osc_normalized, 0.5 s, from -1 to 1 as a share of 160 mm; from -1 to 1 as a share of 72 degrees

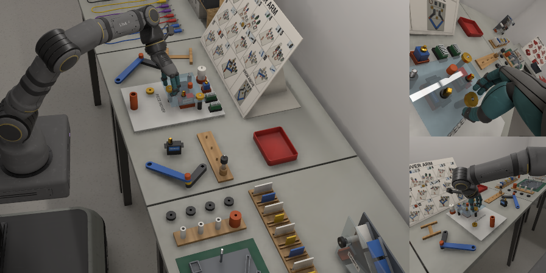R 496 109 65, 1 0 -100, 42 -91 0, 36, tips 13 15 104, 18 64 106, 4 64 105. Camera 353 -1159 1134, 14 69 -71, 99 -16 4

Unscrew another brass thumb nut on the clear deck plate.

[0.000, 0.000, 0.000, 0.000, 0.000, 0.000, 0.42, 0.001, 0.043, 0.004, -0.003, -0.061, 0.000, 0.000, -0.041, 0.000]
